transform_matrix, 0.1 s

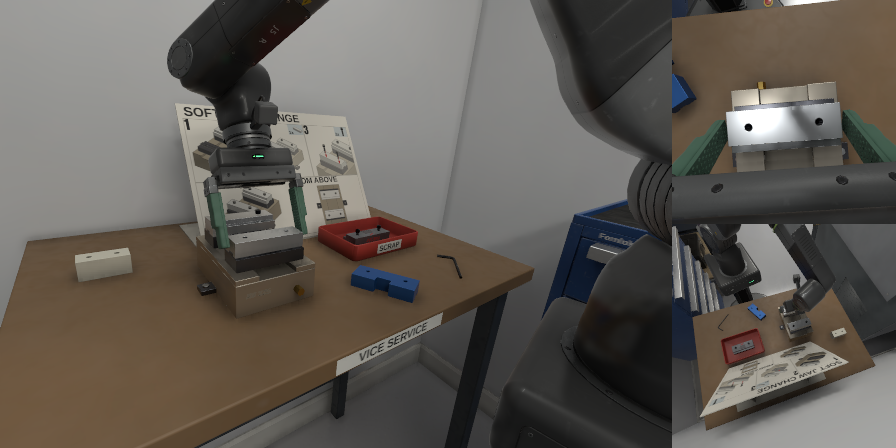R 504 144 96, -41 8 -91, 20 98 0, 110. Camera 133 419 265, 62 -72 -31, -74 -67 7
matrix: -0.891 0.197 -0.410 0.504 0.180 0.980 0.079 0.144 0.417 -0.003 -0.909 0.096; gripper: 0.110

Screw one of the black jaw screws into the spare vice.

matrix: -0.891 0.197 -0.409 0.503 0.181 0.980 0.079 0.145 0.416 -0.003 -0.909 0.101
